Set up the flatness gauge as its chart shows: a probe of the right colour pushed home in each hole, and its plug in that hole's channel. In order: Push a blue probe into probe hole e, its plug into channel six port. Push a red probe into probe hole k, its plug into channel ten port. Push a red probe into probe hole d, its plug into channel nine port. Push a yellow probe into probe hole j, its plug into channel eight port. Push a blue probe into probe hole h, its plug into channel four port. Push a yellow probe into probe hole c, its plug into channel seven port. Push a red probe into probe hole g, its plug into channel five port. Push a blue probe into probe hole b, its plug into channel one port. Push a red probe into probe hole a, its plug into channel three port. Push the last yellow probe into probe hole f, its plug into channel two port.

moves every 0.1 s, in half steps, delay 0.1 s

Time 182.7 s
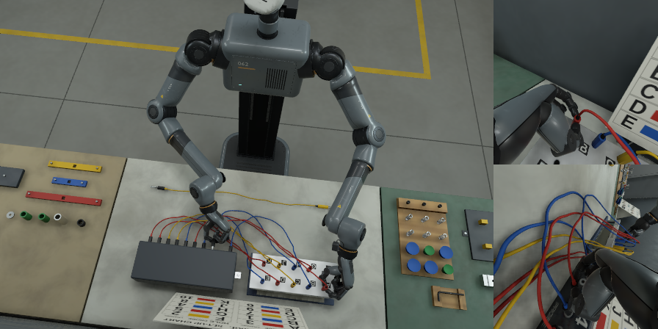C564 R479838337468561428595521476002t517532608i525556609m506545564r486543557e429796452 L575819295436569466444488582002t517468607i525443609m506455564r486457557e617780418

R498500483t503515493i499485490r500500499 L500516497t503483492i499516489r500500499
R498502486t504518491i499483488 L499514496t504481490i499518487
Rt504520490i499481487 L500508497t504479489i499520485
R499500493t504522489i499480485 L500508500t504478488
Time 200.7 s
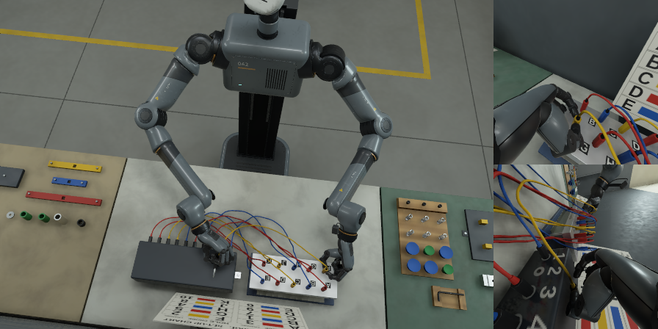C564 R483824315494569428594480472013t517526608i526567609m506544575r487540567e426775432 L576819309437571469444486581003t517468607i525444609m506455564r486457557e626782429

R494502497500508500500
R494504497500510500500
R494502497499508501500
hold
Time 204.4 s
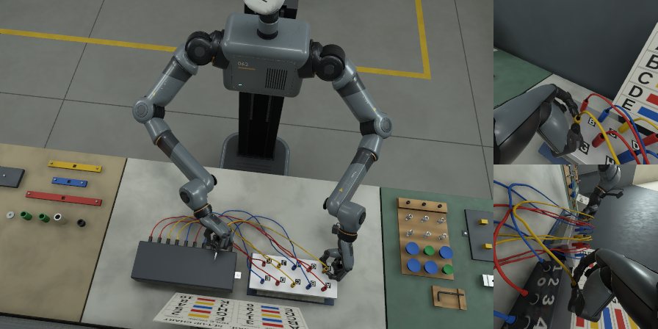C564 R484819328489570429594483469002t517532608i525556609m506545564r486543556e421781443 L576819310437571469444486582003t517468608i525444609m506455564r486457557e626782429

R512516566501494504500t502508497i500492495
R512532554i499491495
R510550537501496501500t502510496i499491494
R508560517t502507498i500493496
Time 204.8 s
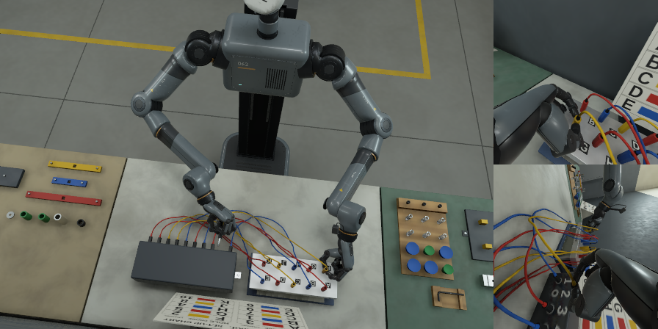C564 R487824341490570429595485472002t517532608i525556609m506545564r486543556e418784452 L576819310437571469444486582003t517468608i525444609m506455564r486457557e626782429

R504562502501498501500t502504498i500495497
R503554494
R499542493r500499501
R499530493
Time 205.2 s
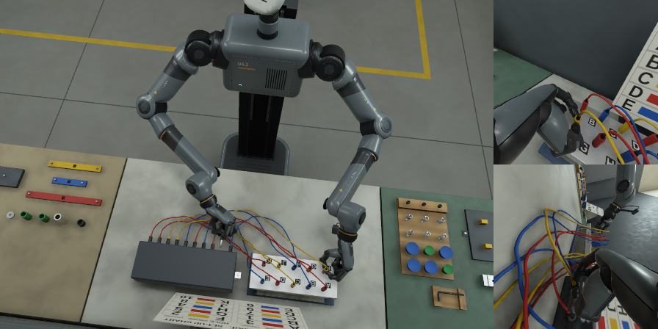C564 R487836341491570430595486473002t517531607i525556609m506545564r486543556e421789454 L576819309437571469444486581002t517468608i525444609m506455564r486457557e626782429

R499520496
R500510497
hold
hold
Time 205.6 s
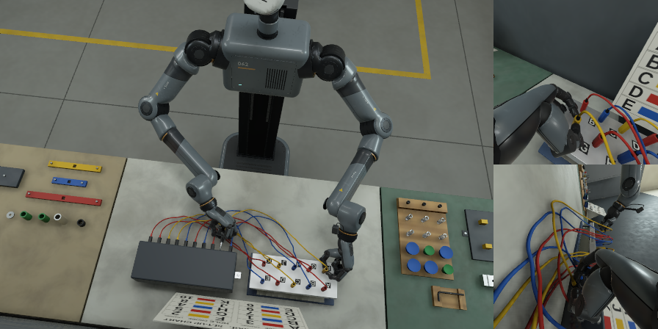C564 R487839341491570430595486473002t517531607i525555609m506545564r487542557e423791453 L576819309437571469444486581002t517468608i525444609m506455564r486457557e626782429

hold
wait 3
R502496496500498500500
R503492494497494500500
R502492493
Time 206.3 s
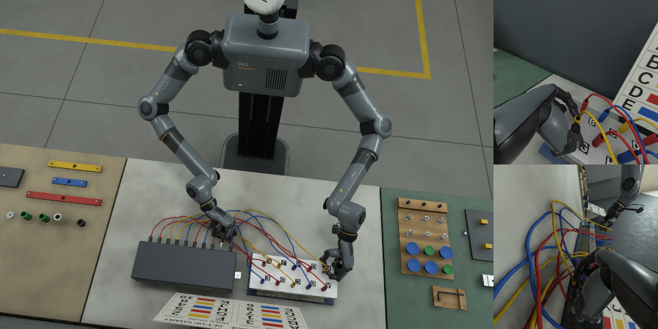C564 R487839340491570429596486474002t517531607i525555609m506545564r487542557e423790453 L576819310437571469444486581002t517468608i525444609m506455564r486457557e626782429

R502496493500496500500
hold
hold
hold
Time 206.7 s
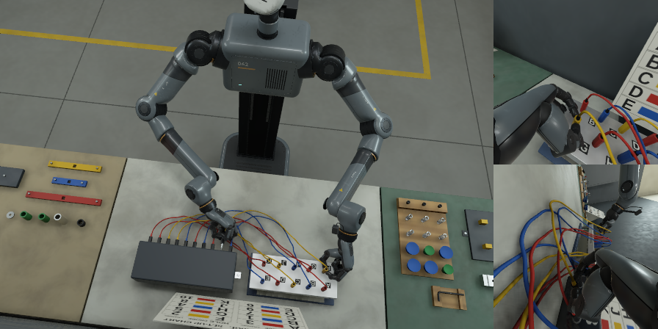C564 R488838339493570429596486477003t517531607i525555609m506545564r487542557e422788450 L576819309437571469444486581002t517468608i525444609m506455564r486457557e626782429

Li500505496
Li500505497
R499500496
R497500491499500499500
R499500487
